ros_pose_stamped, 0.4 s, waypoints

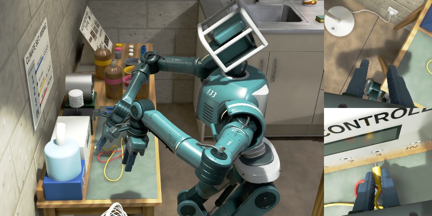R 556 -99 49, 50 -1 -87, 0 -100 0, 11. L 425 291 250, 25 7 -97, 26 -97 0, 30. Base. Camera 378 1468 1162, -5 -86 -51, -100 4 2
right_pose: {position: {x: 0.5565, y: -0.0992, z: 0.0489}, orientation: {x: 0.966, y: -0.001, z: 0.258, w: 0.002}}
right_gripper: {position: 0.0114}
left_pose: {position: {x: 0.4249, y: 0.2909, z: 0.2504}, orientation: {x: -0.983, y: -0.128, z: -0.130, w: 0.018}}
left_gripper: {position: 0.0301}
base: {forward: 0.0000, left: 0.0000, turn_left: 0.000}

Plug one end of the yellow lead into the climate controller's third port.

right_pose: {position: {x: 0.5597, y: -0.1030, z: 0.0522}, orientation: {x: 0.969, y: 0.000, z: 0.247, w: -0.003}}
right_gripper: {position: 0.0002}
base: {forward: -0.0001, left: -0.0002, turn_left: 0.000}
